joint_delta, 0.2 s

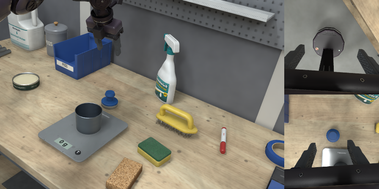R joints -51 138 10 48 -47 40 140, 605 -636 1149, 27 -20 -94, -60 -80 0, 64. L joints 143 4 -111 83 -84 54 162, 444 -14 1284, 0 0 -100, 0 -100 0, 110. Torso joints 805. Camera -356 -544 1573, 83 -20 -53, -17 -98 10

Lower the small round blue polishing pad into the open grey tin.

R503505490499507508507500 L504497497495497506494500 T487
